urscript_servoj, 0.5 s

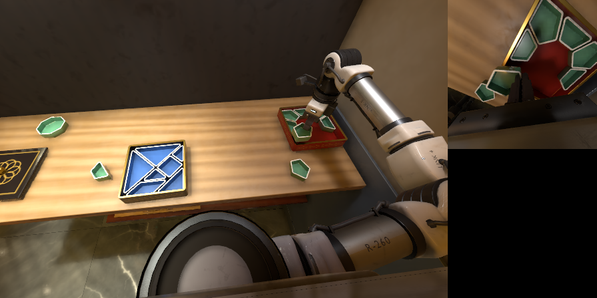R joints 87 91 -83 94 -88 97 -38, 653 -343 84, 0 1 -100, 71 -70 -1, 2. Torso joints 613. Base. Head -6 54. Camera 243 -8 555, 59 -6 -81, -10 -99 0
servoj([1.5162, 1.5926, -1.4552, 1.6428, -1.5279, 1.6862, -0.6655])
rq_move(249)
set_torso([0.613])
set_base([0.000, 0.000, 0.0000])
set_head([-0.1040, 0.9419])

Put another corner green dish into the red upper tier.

servoj([1.4874, 1.5875, -1.4743, 1.5628, -1.5514, 1.6714, -0.7285])
rq_move(254)
